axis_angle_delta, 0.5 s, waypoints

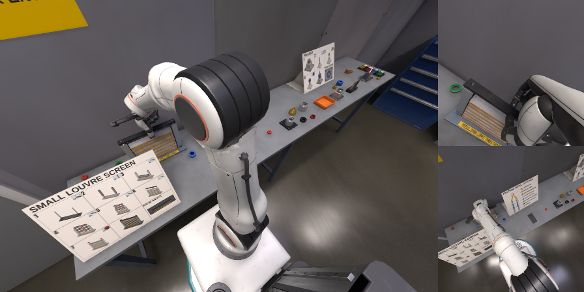R 640 101 201, 0 0 -100, 100 -1 0, 8, tips 25 45 154, 26 85 154, 9 64 89, -14 61 79, -31 60 72. Base. Head -34 52. Camera 3 115 778, 51 -34 -79, -56 -83 0

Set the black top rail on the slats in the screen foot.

position: -0.1 -0.2 -0.3; rotation: 0.83 0.55 0.07 0.5; gripper: 0.0; thumb: 0.1 0.6 -0.2; index: 0.1 -0.5 -0.2; middle: 0.0 -0.1 0.0; ring: 0.0 0.0 0.0; little: 0.1 -0.1 0.0
base: 0.0 0.0 0.0
